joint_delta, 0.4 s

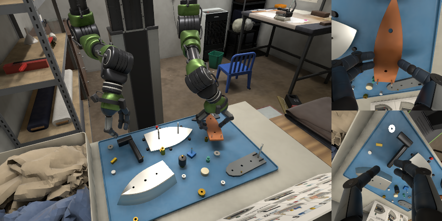R joints -13 -14 110 -33 -73 -122, 419 -202 958, 0 0 -100, -75 67 0, 29, tips 0 -23 145, 12 23 147, -12 23 147. L joints -19 -1 81 -41 -82 -84, 450 165 863, 0 0 -100, 35 94 0, 45, tips 0 30 128, 12 -32 131, -12 -32 131. Torso joints 816. Base. Camera 975 -220 1419, -76 26 -59, 36 93 -4

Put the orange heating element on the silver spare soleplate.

R500500499500500500501t500500500i500500499m500500499 L387448595505557365485t500485493i500513495m500514495 B500500500
